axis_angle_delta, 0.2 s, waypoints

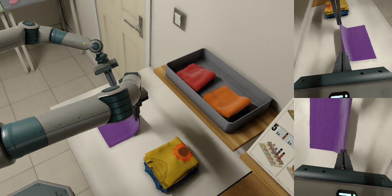R 701 -67 96, 5 0 -100, 100 0 5, 3. L 700 146 109, 4 -64 -77, -100 0 -6, 3. Base. Camera 297 -793 1115, 37 58 -73, 84 -54 0

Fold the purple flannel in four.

right position: -1.4 0.0 0.5; rotation: -0.07 -1.00 0.00 3.5; gripper: 0.0
left position: -1.3 0.0 0.5; rotation: -0.07 -1.00 0.00 3.5; gripper: 0.0
base: 0.0 0.0 0.0
